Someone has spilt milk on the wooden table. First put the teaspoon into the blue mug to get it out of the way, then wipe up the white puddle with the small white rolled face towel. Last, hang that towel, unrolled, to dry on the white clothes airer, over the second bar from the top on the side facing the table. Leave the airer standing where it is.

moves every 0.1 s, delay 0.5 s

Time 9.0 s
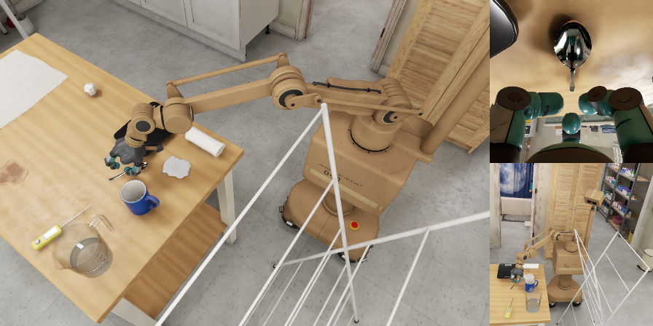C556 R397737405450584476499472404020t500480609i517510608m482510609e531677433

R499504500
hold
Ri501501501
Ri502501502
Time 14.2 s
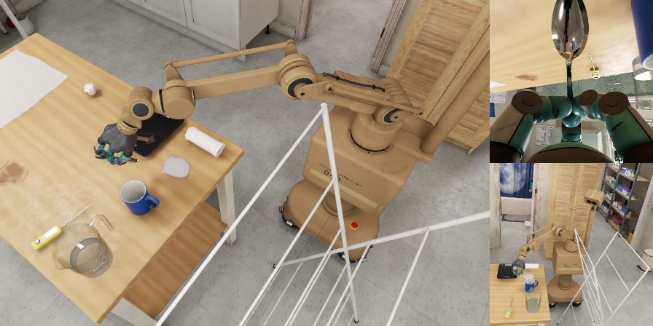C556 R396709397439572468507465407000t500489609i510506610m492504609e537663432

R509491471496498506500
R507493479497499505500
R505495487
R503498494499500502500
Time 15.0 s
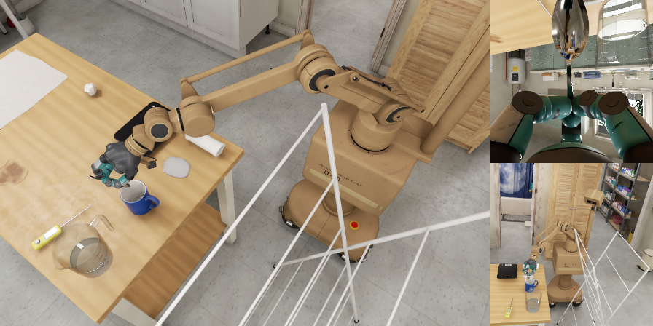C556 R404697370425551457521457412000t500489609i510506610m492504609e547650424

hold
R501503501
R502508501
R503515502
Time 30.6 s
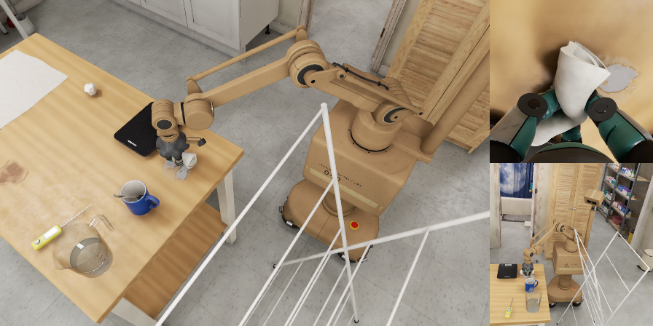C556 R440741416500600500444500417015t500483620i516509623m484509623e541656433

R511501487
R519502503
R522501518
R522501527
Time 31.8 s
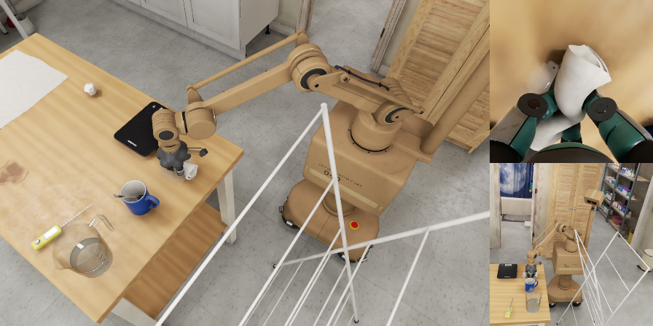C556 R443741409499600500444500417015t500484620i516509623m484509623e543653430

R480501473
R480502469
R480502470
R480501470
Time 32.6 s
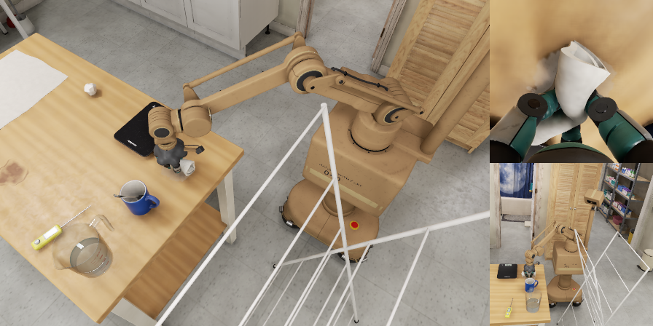C556 R439741408501600500444501417015t500484620i516509623m484509623e540658429

R502472503
R502479503
R501487501
hold
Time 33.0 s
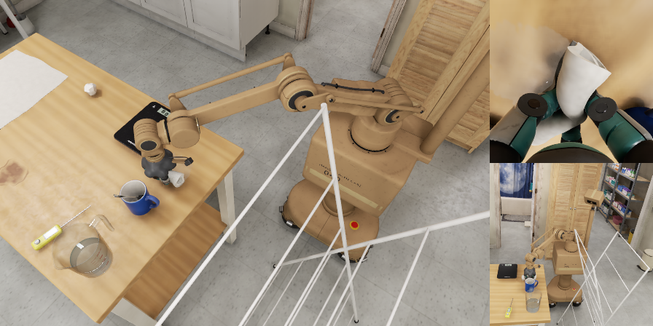C556 R432740397501600501444501417015t500484620i516509623m484509623e535669424

hold
hold
hold
hold
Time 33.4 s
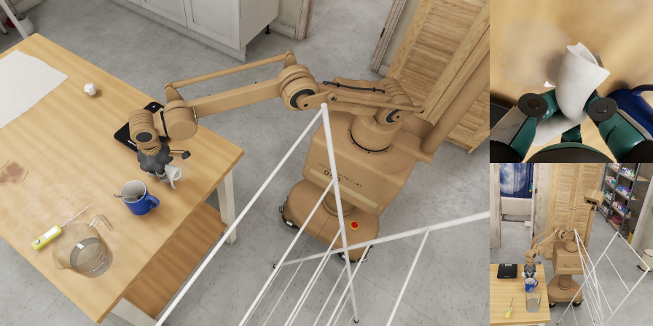C556 R431729397500600500444500417015t500484620i516509623m484509623e536667425

hold
hold
hold
hold
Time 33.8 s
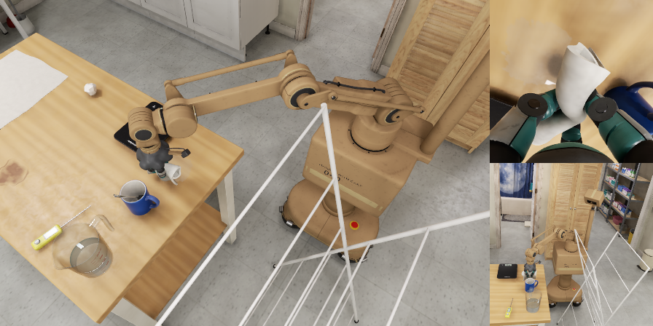C556 R431728397500600500444500417015t500484620i516509623m484509623e537666425

hold
hold
hold
hold
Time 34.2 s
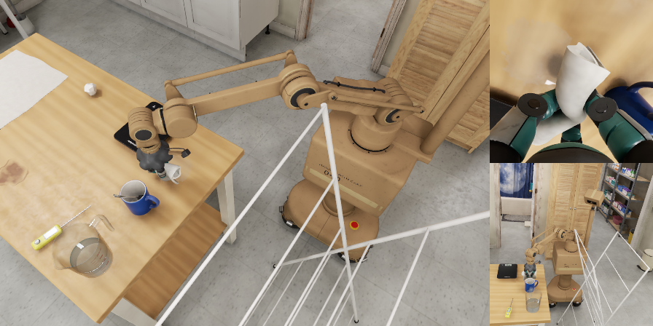C556 R431728397500600500444500417015t500484620i516509623m484509623e537666425

hold
hold
hold
hold
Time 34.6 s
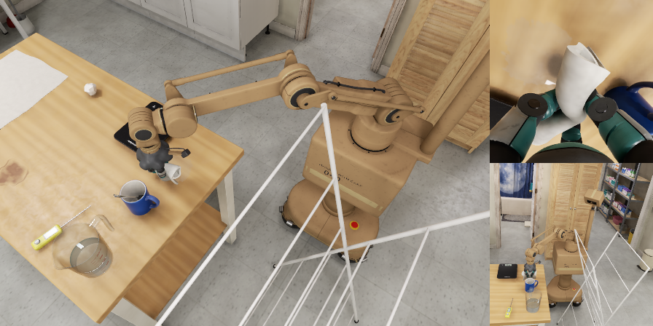C556 R431728397500600500444500417015t500484620i516509623m484509623e537666425

hold
hold
hold
hold
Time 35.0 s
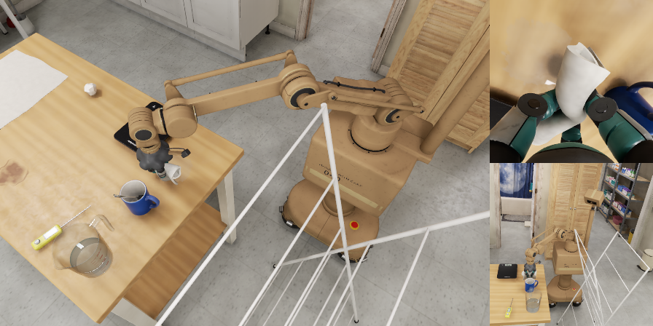C556 R431728397500600500444500417015t500484620i516509623m484509623e537666425

hold
hold
hold
hold
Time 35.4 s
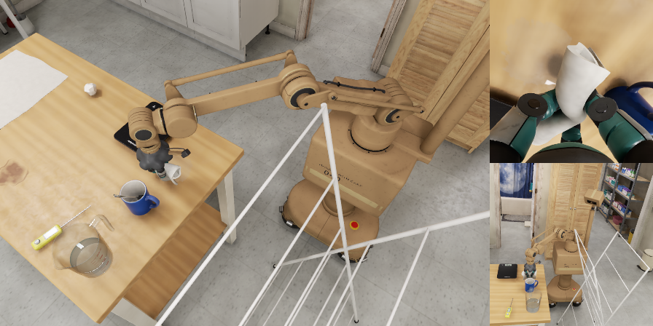C556 R431728397500600500444500417015t500484620i516509623m484509623e537666425

hold
R502502503
R504504506
R507508511
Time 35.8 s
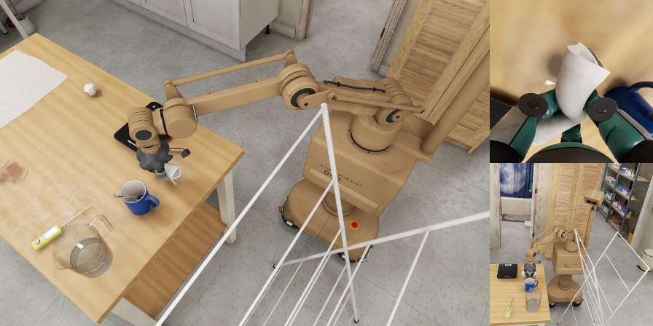C556 R431728397500600500444500417015t500484620i516509623m484509623e537666425

R510512515
R511513517
R512511517
R513510518
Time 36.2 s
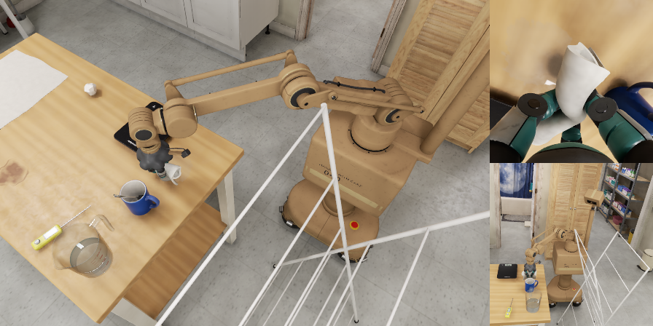C556 R432728398500600500444500417015t500484620i516509623m484509623e537666425

R513509520
R512507520
R512507518
R512507518
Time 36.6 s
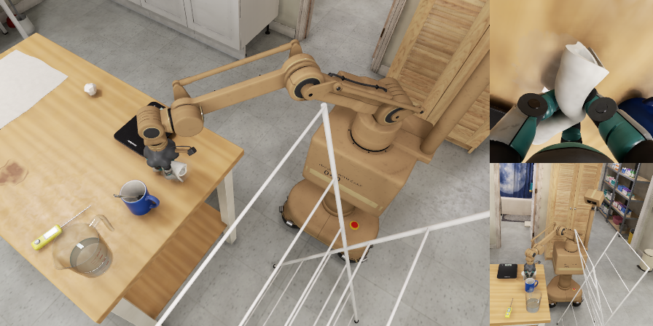C556 R435733404500600500444500417015t500484620i516509623m484509623e540659428

R512506518
R511504516
R509503514
R507503511
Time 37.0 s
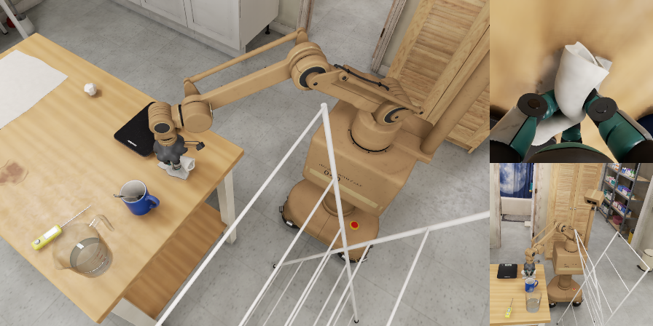C556 R441737412500600500444500417015t500484620i516509623m484509623e543653431

R505502507
hold
R501500501
hold
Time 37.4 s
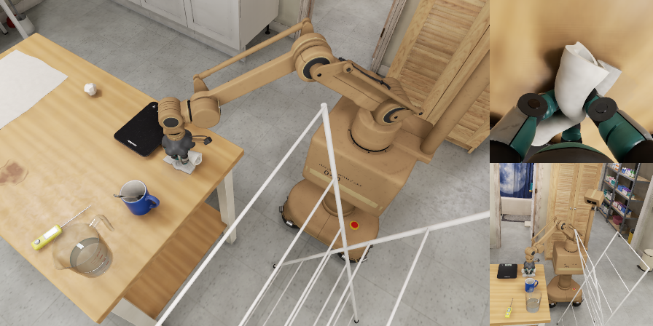C556 R446740419500600500444500417015t500484620i516509623m484509623e545649434

hold
Ri487492492m513493492
Rt500500498i496498496m504498496
Rt500480502i512507500m484509501
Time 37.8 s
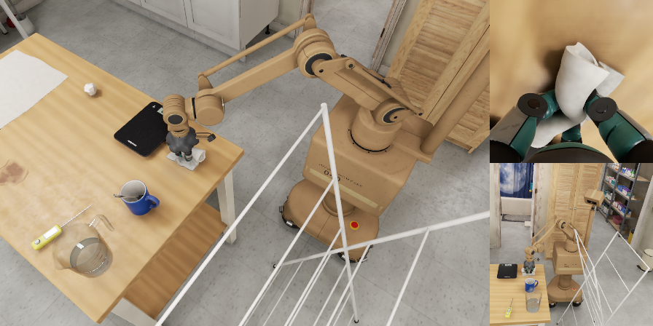C556 R448741422500600500444500417015t500484620i516509623m484509623e546647436

Rt500471500i524514498m477513499
Rt500470499i526515497m474515496
Ri524514495m478512495
Rt500491499i515509496m485509496
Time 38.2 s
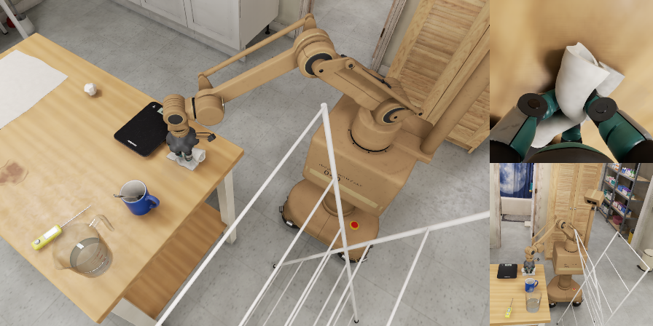C556 R448741422500600500444500417015t500484620i516509623m484509623e546647436

Ri506504499m494503499
Ri501501500m499501500
Rm501499501
hold
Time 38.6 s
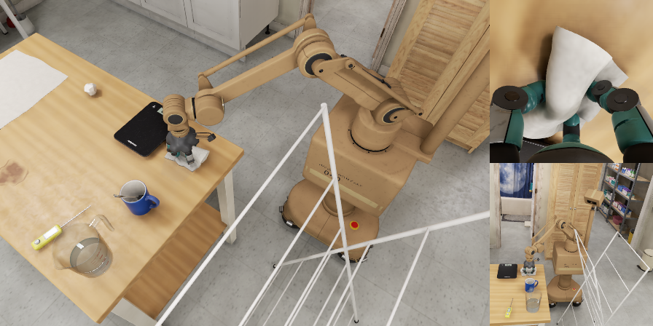C556 R448741422500600500444500417054t500460621i530518622m469518622e546647436

hold
hold
hold
hold
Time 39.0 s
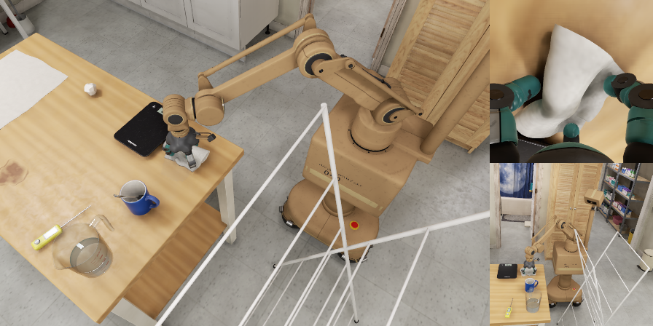C556 R448741422500600500444500417080t500451620i544525619m456525619e546647436

hold
R500498500
R500492500
R500484500
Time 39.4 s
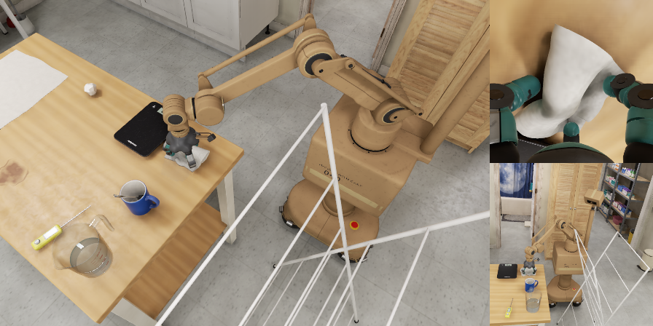C556 R448741422500600500444500417078t500451620i543525619m457525619e546647436

R500476500
R499472498
R495478492
R491486486
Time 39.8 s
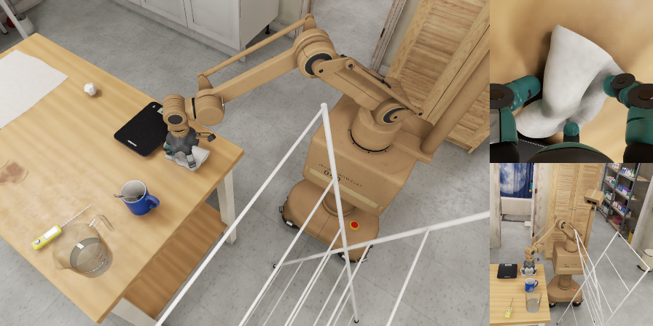C556 R448741422500600500444500417078t500451620i543525619m457525619e546647436

R490493484
R492497487
R495499493
hold
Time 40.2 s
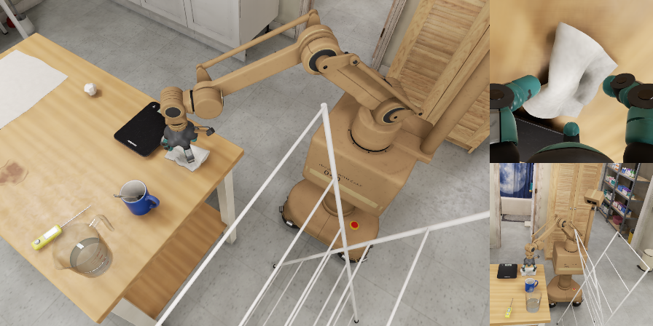C556 R448732422500600500444500417078t500451620i543525619m457525619e549644436

hold
hold
R500501500t500504500i497498500m503498500
R500503499t500507500i494497500m506497500
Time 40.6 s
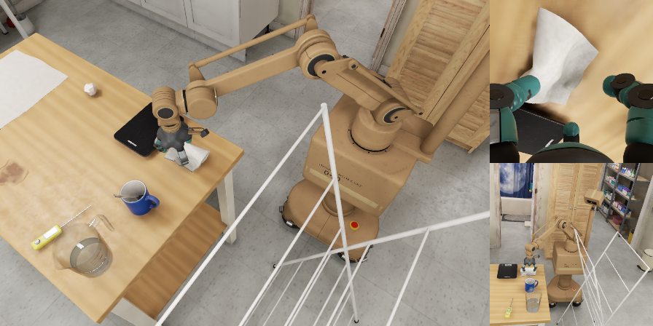C556 R444728416500600500444500417078t500451620i543525619m457525619e547647434

R499505499500499500500t500510500i491495500m509495500
R498507499500497500500t500511500i490494500m510494500
R498509499500497500500t500512500i490494500m510494500
R499509499500498500500t500507500i490494500m510494500
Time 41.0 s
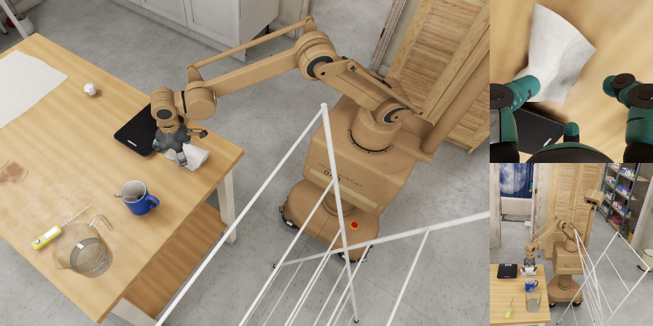C556 R443728415500600500444500417078t500451620i543525619m457525619e547647433

R499509499500498500500t500506500i496498500m505497500
R499510499500498500500t500504500i496497500m505497500
R499511499t500503499i498499499m503498499
R500510500t500506497i493496496m507496496
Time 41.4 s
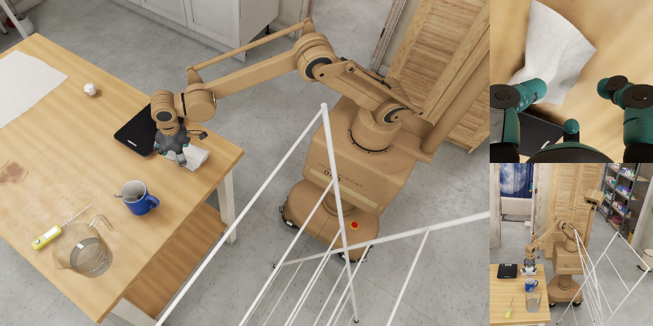C556 R443730415500600500446500416061t500460620i536521619m464521620e546649433

R500510500t500501500i498499500m501499500
R500511500
R500511500
R500509500
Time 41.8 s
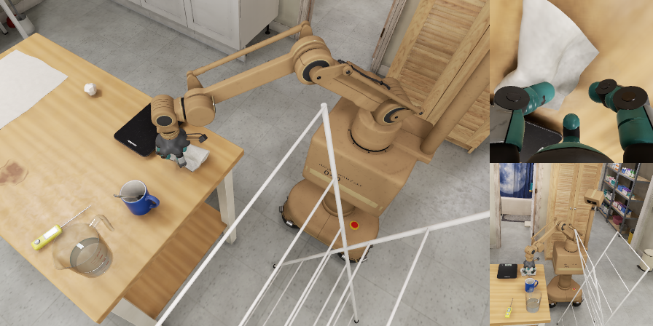C556 R442735415500600500449500414044t500468620i529517620m472516620e544651433

R500507501t500499500
R500505501
R500504500
Rt500497501
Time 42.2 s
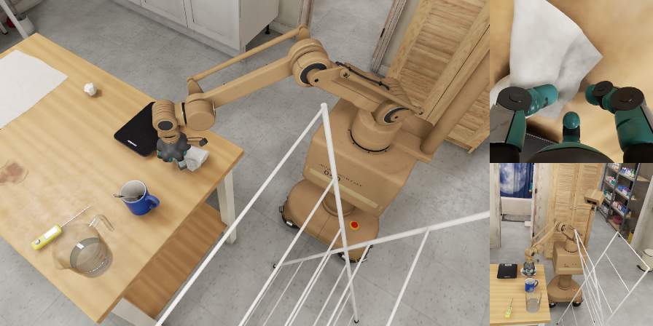C556 R442739414500600500449500414037t500471619i525515619m475514619e543653432

Rt500496502
hold
Rt500496502
Rt500501501i497498500m503498500
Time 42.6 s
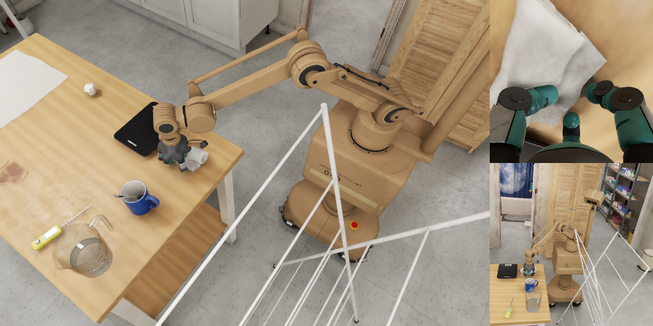C556 R442742415500600500449501414038t500472618i526515619m474515620e542654432

Rt500502501i496498500m504497500
Rt500503501i496498500
Rt500503501i495497500m505497500
Rt500498501m505497500
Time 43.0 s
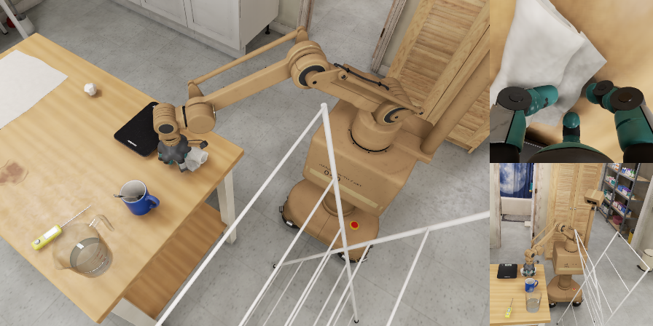C556 R442742415500600501449501414038t500472618i526515620m474515620e542654432

Ri495497500m506497502
Ri494496503m506496502
Ri494497503m507496501
Ri493496500
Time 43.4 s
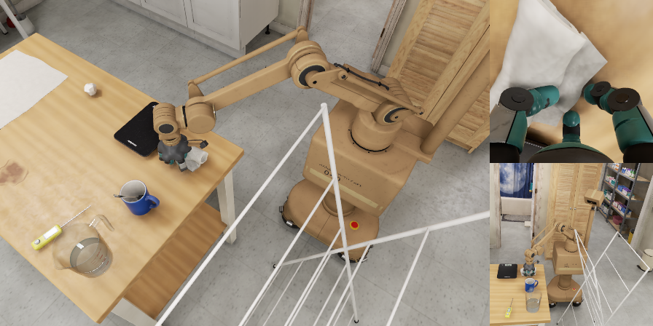C556 R442742415501600501449501414032t500474619i523514620m477513620e542654432

Rm505497498
Ri495497498
Rm503498499
hold
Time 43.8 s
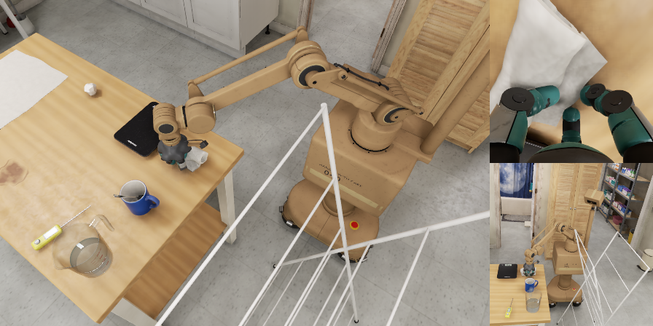C556 R442742415501600501449501414026t500473619i519511621m482511622e542654432

hold
hold
Rm501499499
Ri503502502m502499499
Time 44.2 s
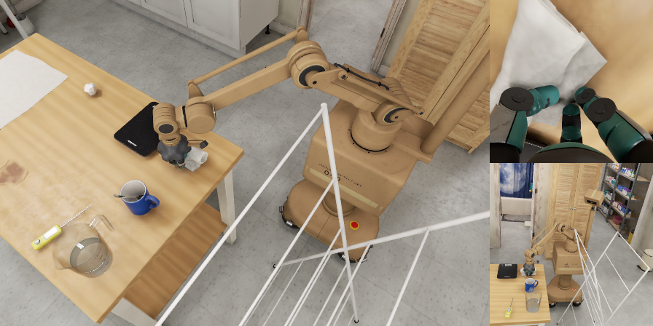C556 R442742415501600501449501414017t500473619i514508622m487507622e542654432

Rm504498498
Rm503498498
Ri502501501m503498498
hold
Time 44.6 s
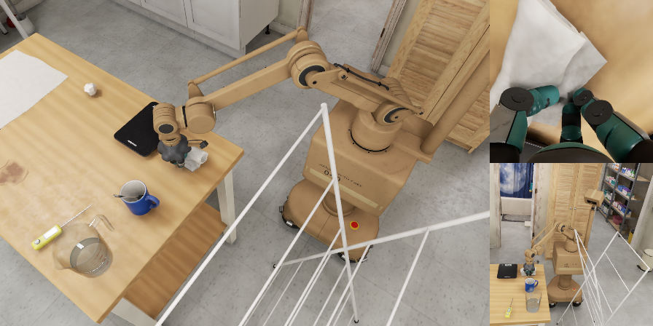C556 R442742415501600501449501414014t500473619i512507621m490506620e542654432

hold
Rt500503499i495497497m505497497
Rt500509495i485492490m512493489
Rt500514492i478487482m517490481
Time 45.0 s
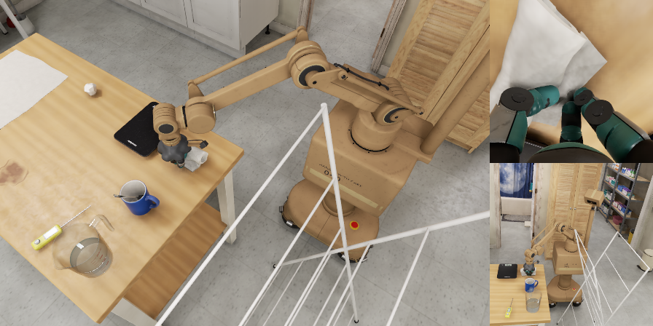C556 R442742415501600501449501414012t500473619i513507622m493504618e542654432

Rt500513492i479488482m516491482
Rt500508496i479488482
Rt500507497i478487480m514492483
hold
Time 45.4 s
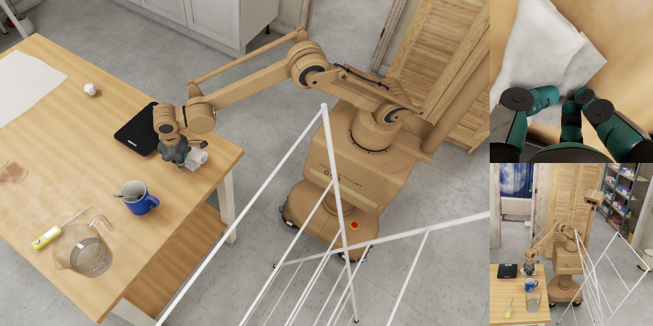C556 R442742415501600501449501414011t500473619i513508622m495503617e542654432

Rt500507497
hold
R500499500m515491482
R500496500
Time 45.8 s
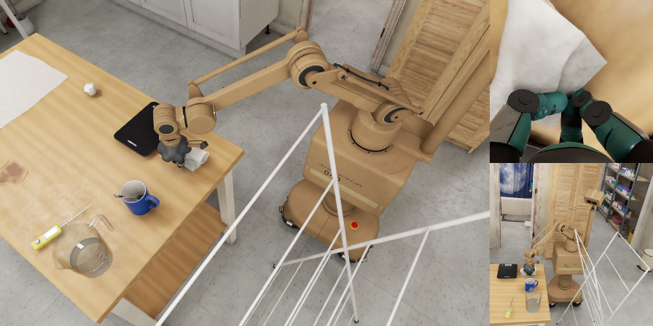C556 R442743414500600500449500414000t500484613i511506621m500500613e542654432

R500492500
R500488500t500507495i478487479
R501485500
R501482500
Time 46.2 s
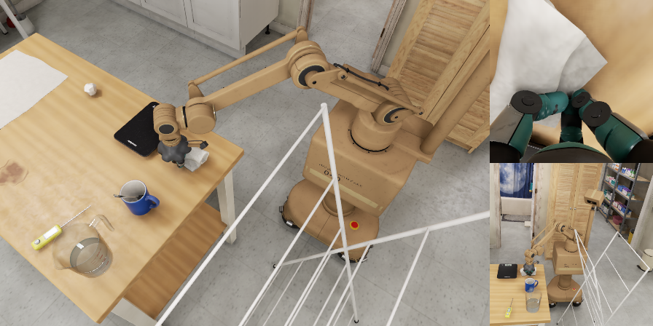C556 R442743414500600500449500414000t500485615i510506620m499500614e542654432

R500480500t500496505i498499499m496502503
R500479500t500497505i496498498m494504505
R500482501t500498504i495497497
R501487501t500503501i499499499
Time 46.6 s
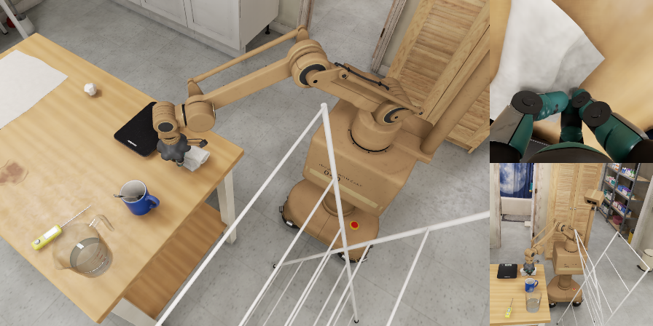C556 R442740414500600500449500414000t500485615i510506620m500500613e543653432

R500493500t500505500
Rt500505500i499499499
Rt500505500i497498498
Rt500505499
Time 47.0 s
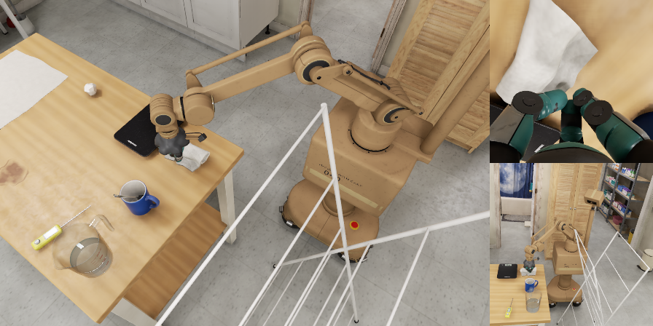C556 R442732414500600500449500414002t500482618i512507621m498501615e545650433

Rt500505498i497498498
Rt500505498
Rt500501499i499500500
R501500500t500497501i503502502m498501501
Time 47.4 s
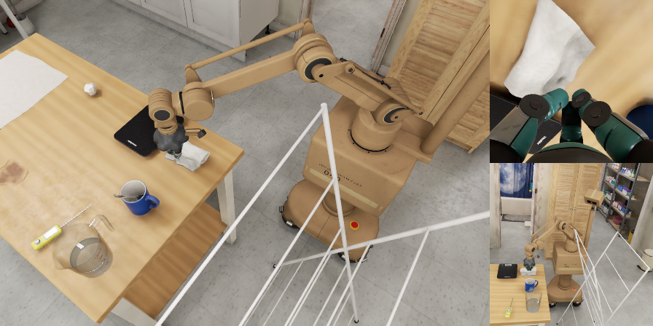C556 R442728414500600500449500414002t500486620i511506620m493504618e546649433

R502501499500501500500t500489501i511506502m489506502
R504503499t500484501i516509501m483510501
R505504498500502500500t500484499i515509499m484509500
R506505498500503500500m486508500
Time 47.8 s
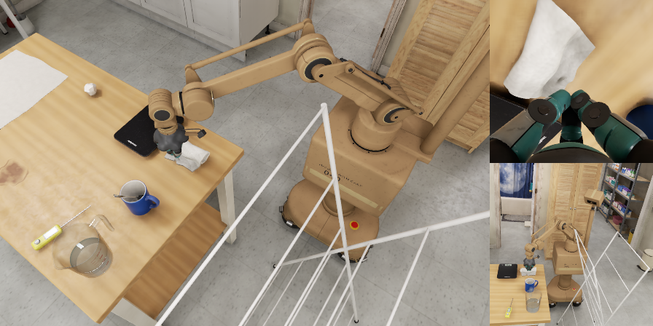C556 R442728414500600500449500414000t500489620i509505620m492505619e546649433

R506505498500503500500i507504499m492505500
R506505498500502500500
R506506498500502500500
R506507498500502500500
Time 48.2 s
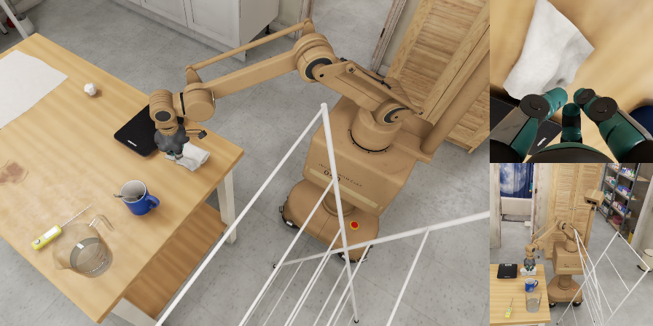C556 R443729414500600500448500415013t500481621i514508621m487507620e546648433

R505507499500502500500
R503508500
R501509500
R500510500
